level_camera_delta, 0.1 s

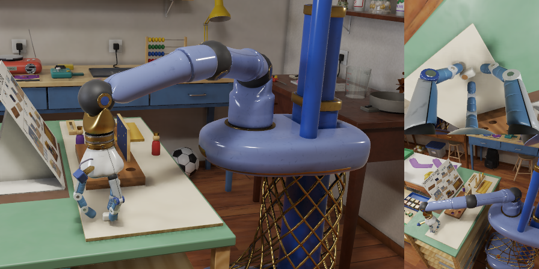R -191 487 1006, 5 100 1, -69 3 72, 39, tips 0 -28 147, 23 14 146, -24 14 147. Base. Camera 521, 1 29 96, 100 -4 0

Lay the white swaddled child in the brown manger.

R500505501500500500499i500499500m499500499
